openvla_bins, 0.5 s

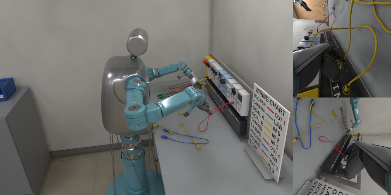R 328 72 1372, 73 59 35, -9 -43 90, 12, tips 18 28 106, 17 66 107, 7 43 74. L 412 -74 2009, 73 59 35, -9 -43 90, 2, tips 18 -34 107, 18 -58 108, 6 -45 62. Base. Camera 921, -9 -89 -44

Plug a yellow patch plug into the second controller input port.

128 128 128 128 128 128 31 128 128 128 128 128 128 128 128 128 130 128 128 128 128 128 0 127 133 131 127 124 131 128 128 128 128 128 128
